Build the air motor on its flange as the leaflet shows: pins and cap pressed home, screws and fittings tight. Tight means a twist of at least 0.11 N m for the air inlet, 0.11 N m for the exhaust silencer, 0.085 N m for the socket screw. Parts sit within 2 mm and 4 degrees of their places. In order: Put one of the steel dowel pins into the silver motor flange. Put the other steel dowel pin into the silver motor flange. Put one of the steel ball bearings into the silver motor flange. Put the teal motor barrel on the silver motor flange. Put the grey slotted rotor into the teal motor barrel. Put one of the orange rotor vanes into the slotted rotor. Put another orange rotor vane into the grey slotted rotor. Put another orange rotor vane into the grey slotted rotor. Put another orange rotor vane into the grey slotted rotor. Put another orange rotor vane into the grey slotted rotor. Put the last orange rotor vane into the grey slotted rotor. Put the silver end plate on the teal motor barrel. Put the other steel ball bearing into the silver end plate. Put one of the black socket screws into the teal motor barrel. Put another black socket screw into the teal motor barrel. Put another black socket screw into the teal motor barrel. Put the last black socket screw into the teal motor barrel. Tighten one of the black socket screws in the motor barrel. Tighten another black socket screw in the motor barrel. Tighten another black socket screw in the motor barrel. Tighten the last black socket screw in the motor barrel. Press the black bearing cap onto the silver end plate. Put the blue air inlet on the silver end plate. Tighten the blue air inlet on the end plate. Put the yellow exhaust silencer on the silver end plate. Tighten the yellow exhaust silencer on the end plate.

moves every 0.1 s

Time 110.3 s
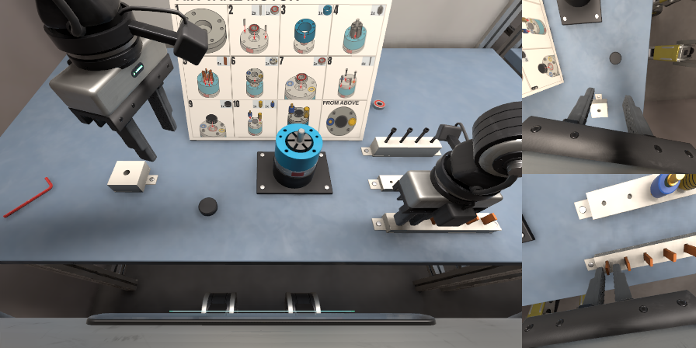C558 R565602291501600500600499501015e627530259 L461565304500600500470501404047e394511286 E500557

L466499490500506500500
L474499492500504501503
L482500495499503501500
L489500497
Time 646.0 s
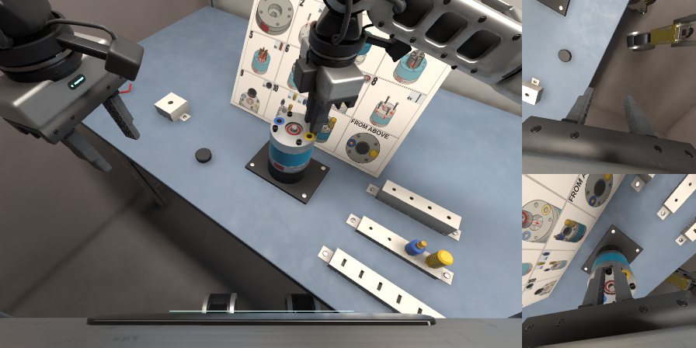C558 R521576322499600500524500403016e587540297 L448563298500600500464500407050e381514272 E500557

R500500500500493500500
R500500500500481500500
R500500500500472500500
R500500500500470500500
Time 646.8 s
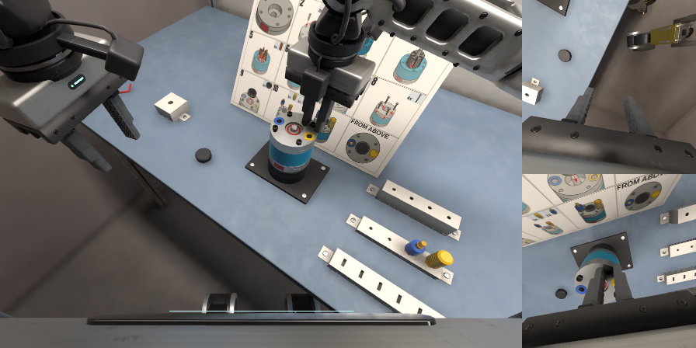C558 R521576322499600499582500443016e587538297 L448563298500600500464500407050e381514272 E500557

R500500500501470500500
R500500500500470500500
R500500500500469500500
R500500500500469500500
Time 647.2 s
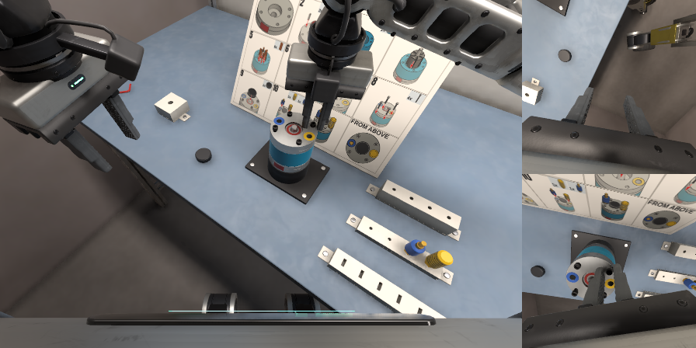C558 R521576323499600500599500486016e587538297 L448563298500600500464500407050e381514272 E500557

R500500500500470500500
R500500500500470500500
R500500500500470500500
R500500500500470500500
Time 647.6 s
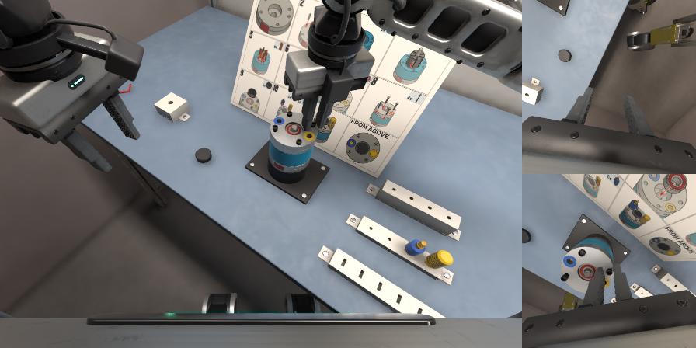C558 R521576322500600499595500531016e587537298 L448563298500600500464500407050e381514272 E500557

R500500501500469501500
R500500501500469501500
R501500500500470500500
R500500500500470500500
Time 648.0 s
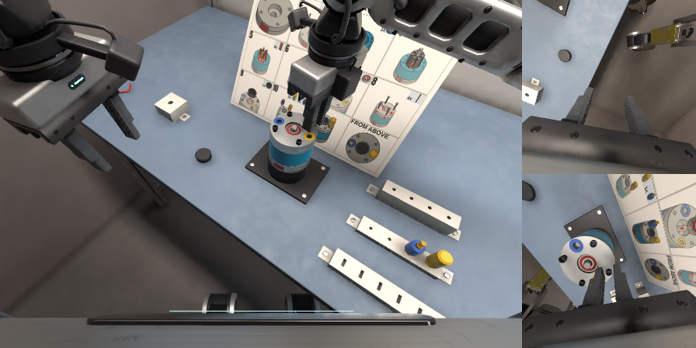C557 R525576327499600499572501570016e591537301 L451564303500600500463500407050e384514278 E500557

R500500500500470500500
R500500499500469500500
R500500499500469500500
R500500499501470500500
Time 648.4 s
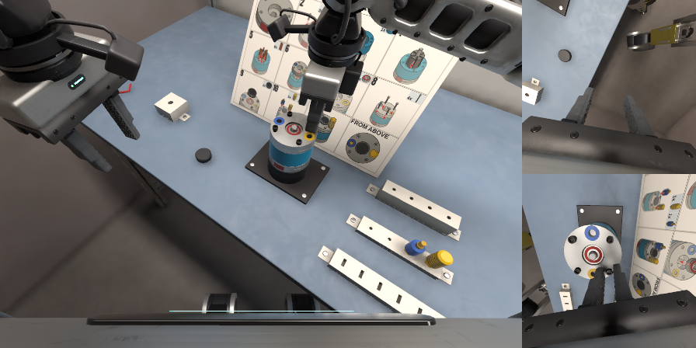C558 R521576322500600499531501595016e588535298 L448563298500600500464500407050e381514272 E500557

R500500500501470500500
R500500500500470500500
R500500501500470500500
R500500501500476500500
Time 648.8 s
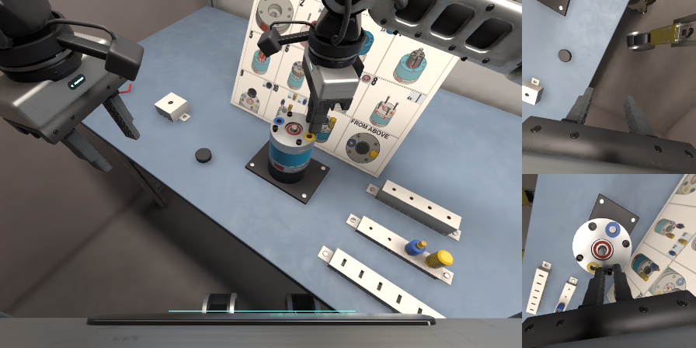C558 R521576322500600500486500599016e588535298 L448563298500600500464500407050e381514272 E500557

R500499500500489500500
hold
R500500500500500500500
hold
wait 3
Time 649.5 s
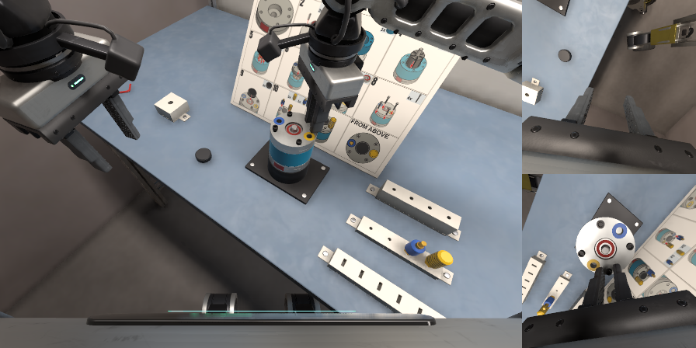C558 R521576323500600500476500597016e588535298 L448563298500600500464500407050e381514272 E500557

R500500500500500500496
hold
R500500500500500500497
hold
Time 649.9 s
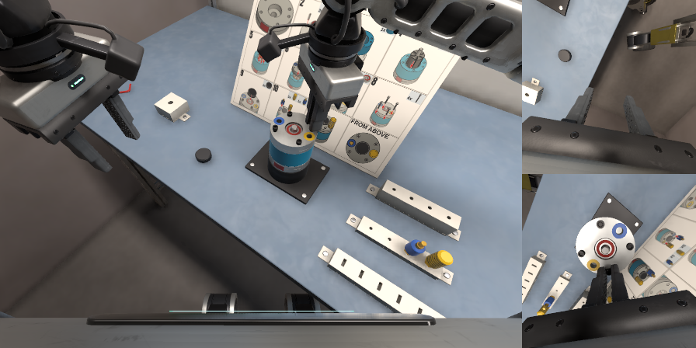C558 R521576323500600500476500597009e588535298 L448563298500600500464500407050e381514272 E500557

R500500500500500500497
hold
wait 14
R500500500500503500500
R500500500500510500500
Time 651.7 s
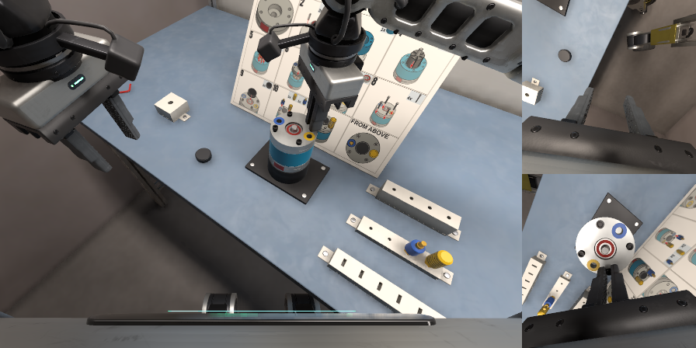C558 R521576323500600500477500597009e588535298 L448563298500600500464500407050e381514272 E500557

R500500500500514500500
R500500500500515500500
R500500500500515500500
R500500500500515500500
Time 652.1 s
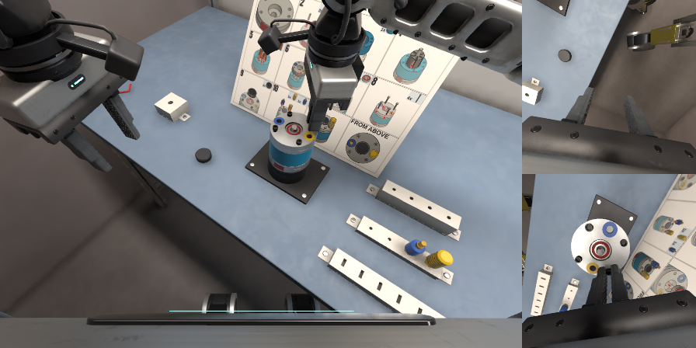C558 R521576323500600500499500600009e588535298 L448563298500600500464500407050e381514272 E500557

R500500500500515500500
R500500500500515500500
R500500500500515500500
R500500500500515500500
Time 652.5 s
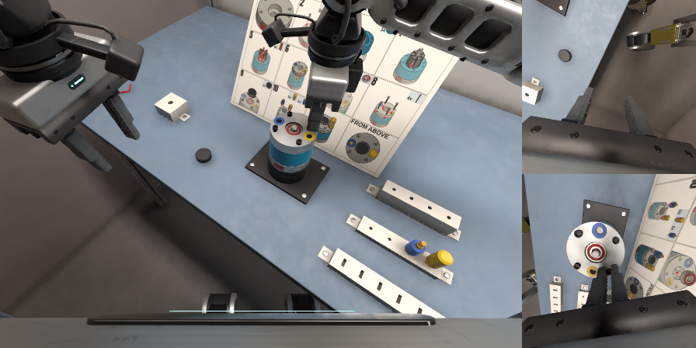C558 R521576323500600500522500597009e588535298 L448563298500600500464500407050e381514272 E500557

R500500500500515500500
R500500500500515500500
R500500500500515500500
R500500500500515500500
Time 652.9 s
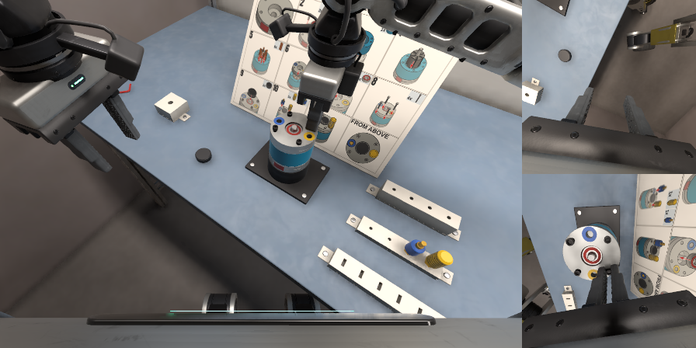C558 R521576323500600500544500590009e588536298 L448563298500600500464500407050e381514272 E500557

R500500500500515500500
R500500500499515500500
R500500500499515500500
R500500500500515500500
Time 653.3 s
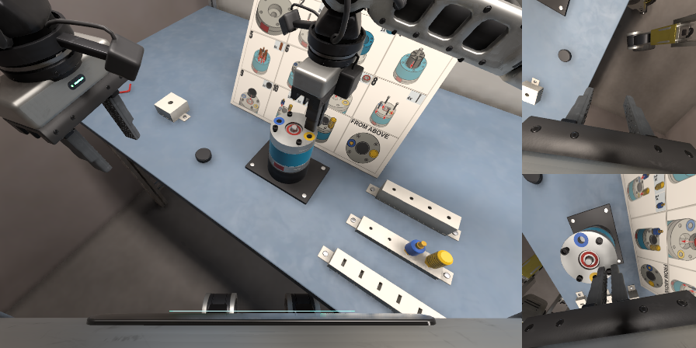C558 R521576323500600499564501577009e587536298 L448563298500600500464500407050e381514272 E500557

R500500500500512500500
hold
hold
hold
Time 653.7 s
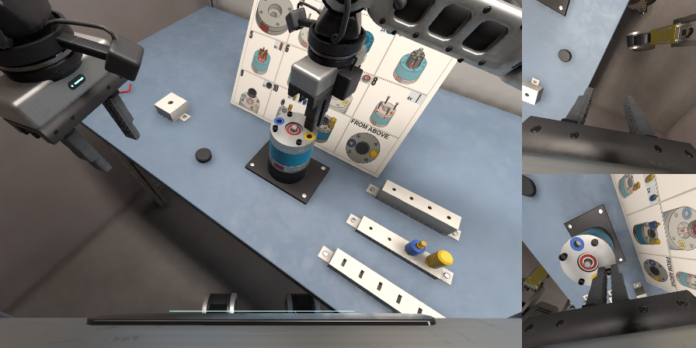C558 R521576323500600499572501570009e587536298 L448563298500600500464500407050e381514272 E500557

R500500500500508500500
R500500500500523500500
R500500500500534500500
R500500500500537500500
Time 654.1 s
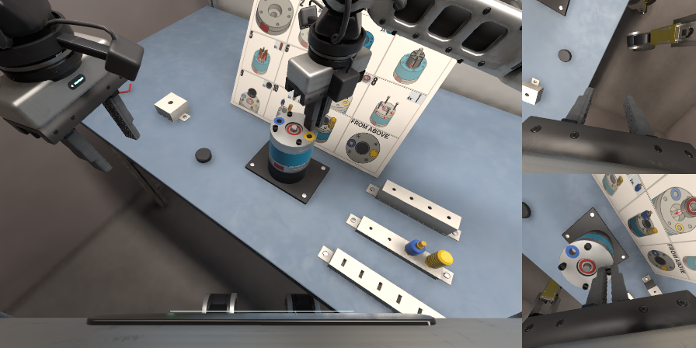C558 R521576323500600499589501545009e587537297 L448563298500600500464500407050e381514272 E500557

R500500500500536500500
R500500500500536500500
R500500500500537500500
R500500500500537500500
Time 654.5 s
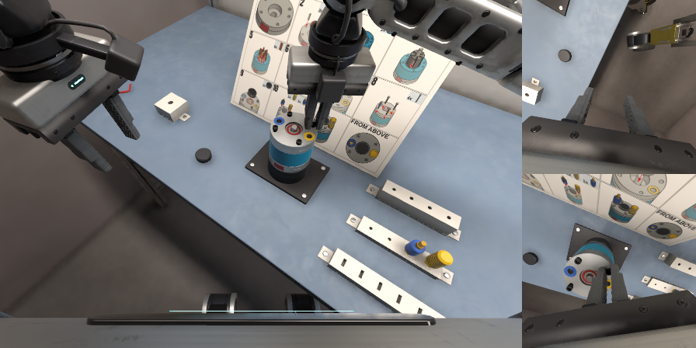C558 R521576323499600500600501491009e587538297 L448563298500600500464500407050e381514272 E500557

R500500500500536500500
R500500500500536500500
R500500500500537500500
R500500500500537500500
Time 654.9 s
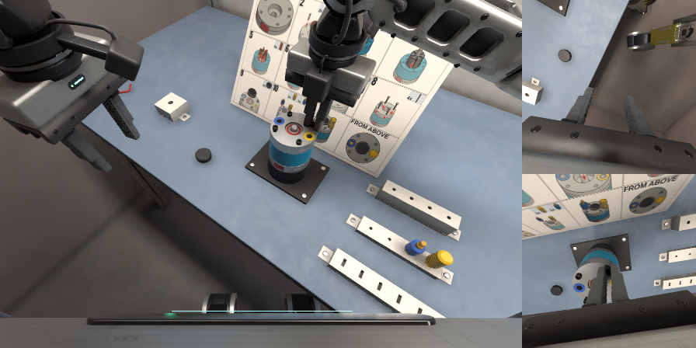C558 R521576323499600500580501440009e587539297 L448563298500600500464500407050e381514272 E500557

R500500500499537500500
R500500500499537500500
R500500500500536500500
R500500500500528500500
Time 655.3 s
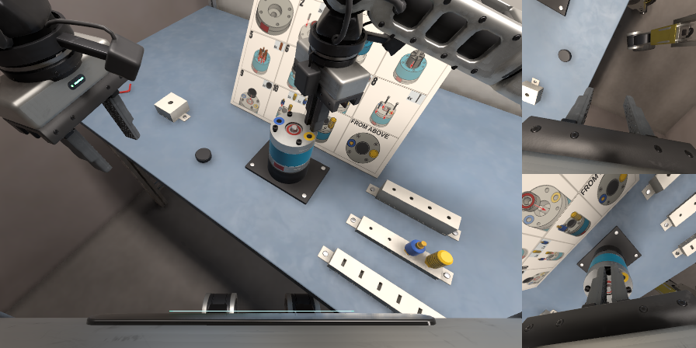C558 R521576323499600500536500407009e587540297 L448563298500600500464500407050e381514272 E500557

R500500500500514500500
hold
hold
R500500500500500500507
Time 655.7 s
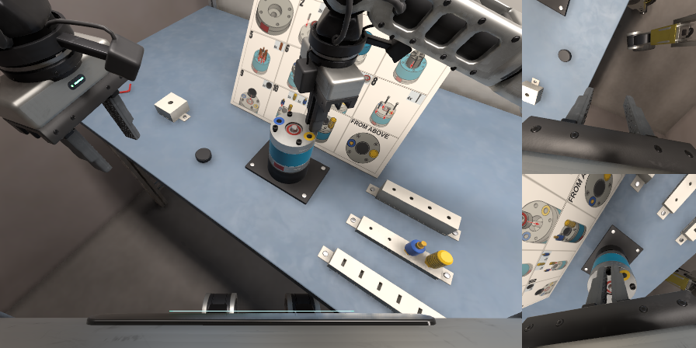C558 R521576323499600500524500403009e587540297 L448563298500600500464500407050e381514272 E500557

hold
hold
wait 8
R500500500500493500500
R500500500500481500500
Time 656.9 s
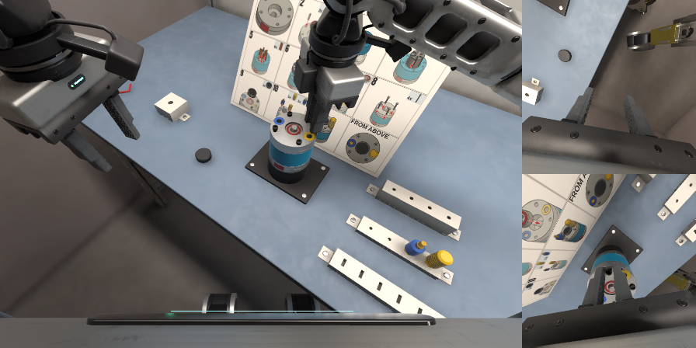C558 R521576323499600500528500404016e587540297 L448563298500600500464500407050e381514272 E500557

R500500500500472500500
R500500500500470500500
R500500500500470500500
R500500500500469500500
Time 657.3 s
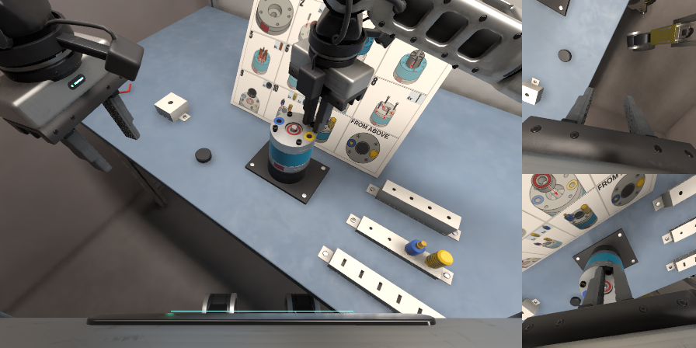C558 R521576322499600500566500425016e587539297 L448563298500600500464500407050e381514272 E500557

R500500500501469500500
R500500500501470500500
R500500500500470500500
R500500500500470500500
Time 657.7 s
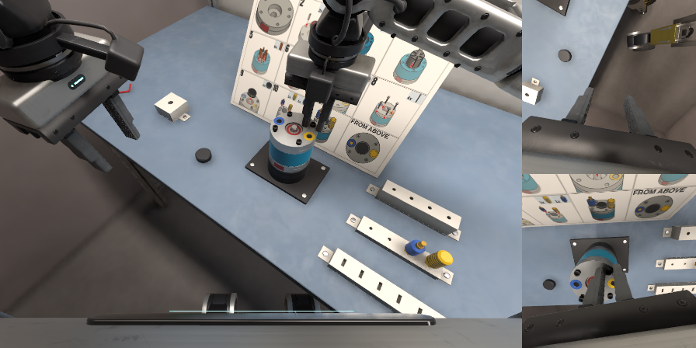C557 R525576327499600500592501461016e590539301 L451564303500600500463500407050e384514278 E500557

R500500500500469500500
R500500500500469500500
R500500500500470500500
R500500500500470500500
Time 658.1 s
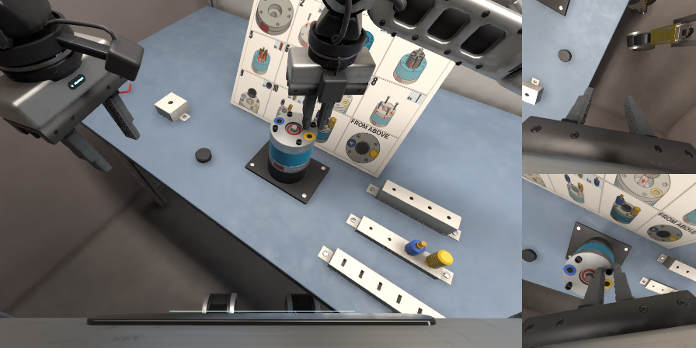C558 R521576323499600500600501508016e587538297 L448563298500600500464500407050e381514272 E500557

R500500500500470500500
R500500500500470500500
R500500500500469501500
R500500500500469501500
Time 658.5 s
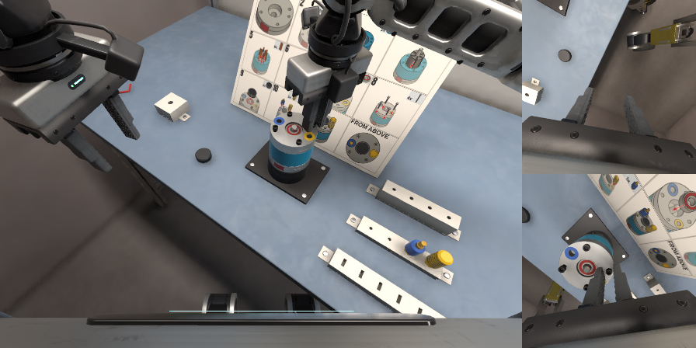C558 R521576322499600499585501552016e587537297 L448563298500600500464500407050e381514272 E500557

R500500500500470500500
R499500500500470500500
R499500500500470500500
R500500500500470500500
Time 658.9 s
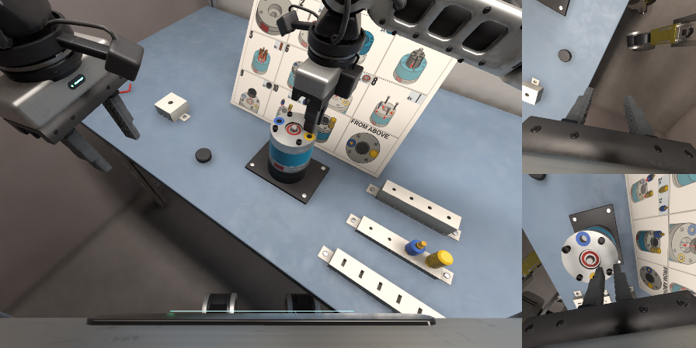C558 R521576322500600499553501585016e587536298 L448563298500600500464500407050e381514272 E500557

R501500500500469500500
R501500500501469500500
R500500500501470500500
R500500500500470500500
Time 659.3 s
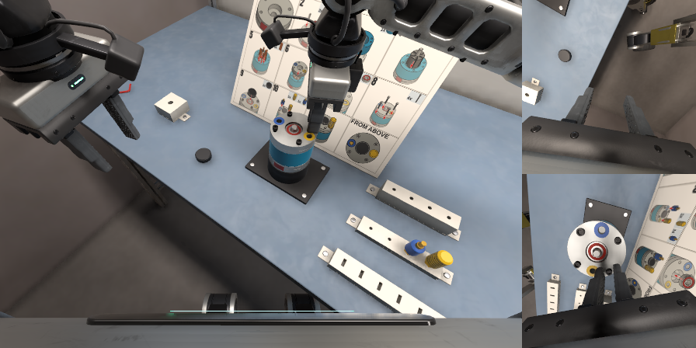C558 R521576322500600500509500600016e588535298 L448563298500600500464500407050e381514272 E500557

R500500501500469500500
R500500501500476500500
R500500500500489500500
hold
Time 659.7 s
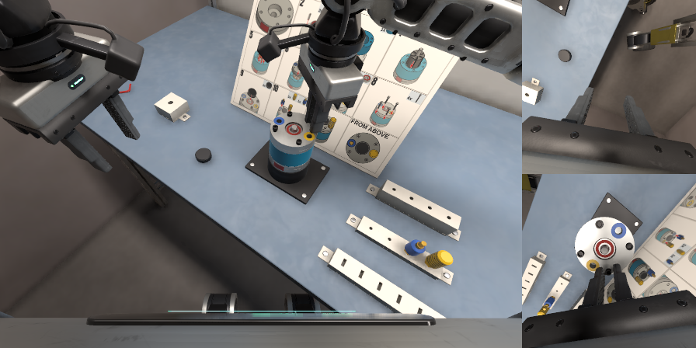C558 R521576323500600500476500597016e588535298 L448563298500600500464500407050e381514272 E500557

hold
hold
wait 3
R500500500500500500496
hold
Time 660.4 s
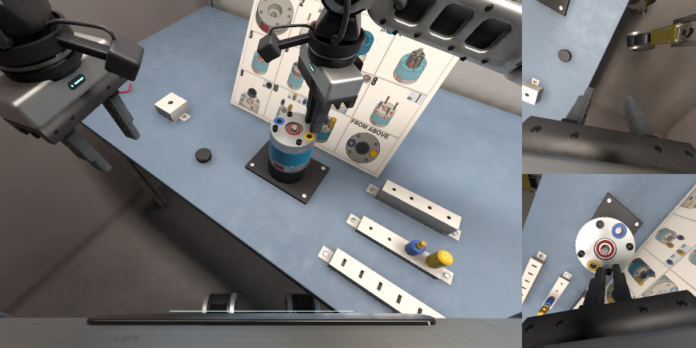C558 R521576323500600500476500597012e588535298 L448563298500600500464500407050e381514272 E500557

R500500500500500500496
R500500500500500500497
hold
R500500500500500500497
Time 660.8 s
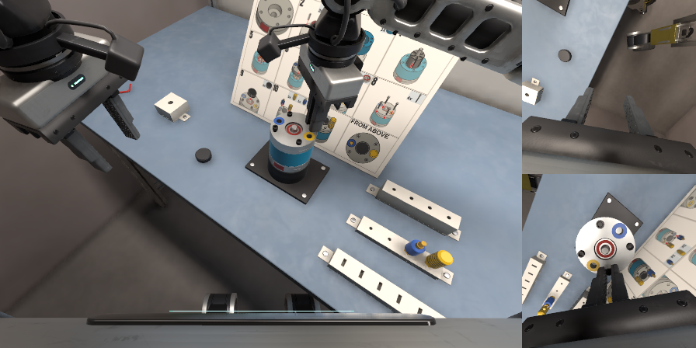C558 R521576323500600500476500597009e588535298 L448563298500600500464500407050e381514272 E500557

hold
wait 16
R500500500500509500500
R500500500500525500500
R500500500500536500500
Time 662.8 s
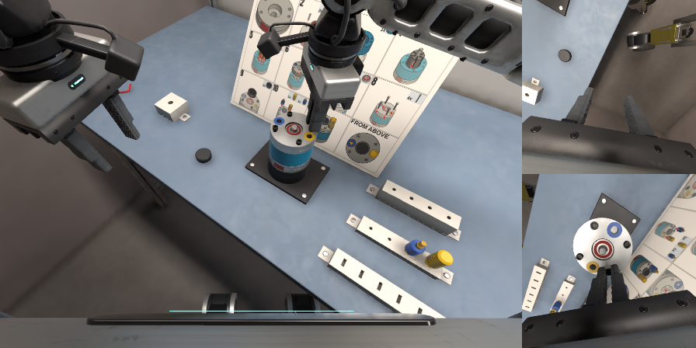C558 R521576323500600500493500600009e588535298 L448563298500600500464500407050e381514272 E500557

R500500500500539500500
R500499500500539500500
R500499500500539500500
R499499500500539500500
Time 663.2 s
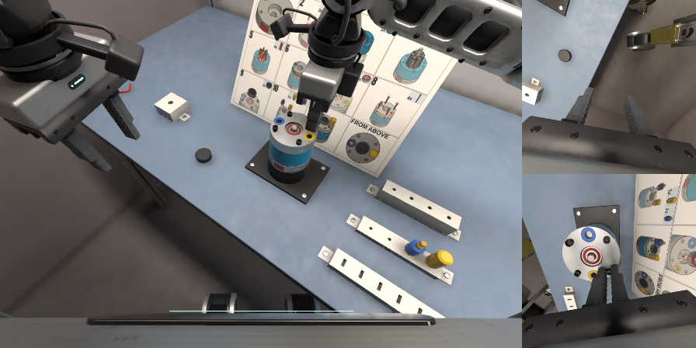C558 R521576323500600500550500586009e587536297 L448563298500600500464500407050e381514272 E500557

R499499500499539500500
R499499500500540500500
R500499500500540500500
R500499500500539501500
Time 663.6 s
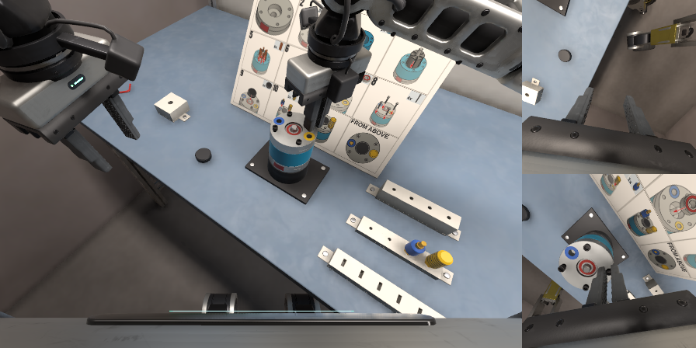C557 R525577327500600499591501541009e590538301 L451564303500600500463500407050e384514278 E500557

R500499500500539500500
R499499500500539500500
R499499500500539500500
R500499500500539500500
